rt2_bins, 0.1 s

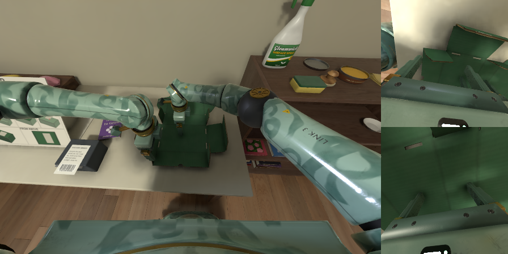R 549 47 795, 0 -1 -100, 100 -3 0, 105. L 395 144 866, 6 0 -100, 100 -3 6, 105. Base. Head 0 54. Camera 157 0 1315, 58 0 -81, 0 -100 0

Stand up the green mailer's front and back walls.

0 128 128 128 128 128 128 11 123 114 120 128 123 127 12 128 128 128 128 128
